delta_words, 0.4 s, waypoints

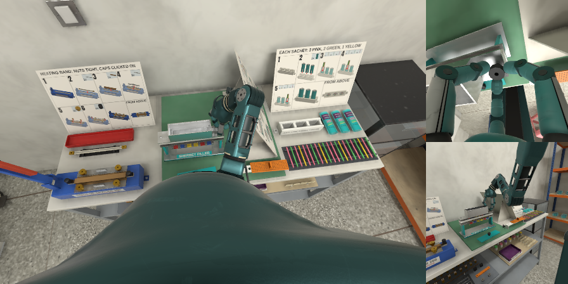R 31 660 415, -10 99 -3, 75 6 -66, 23, tips 0 -21 151, 17 10 151, -16 9 151. Base. Head -7 62. Camera 824, 0 88 47, 100 0 0

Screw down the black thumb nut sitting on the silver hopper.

R down 1 away 1 cw 11 close 21t500518492i477487486m523486485 B500500500
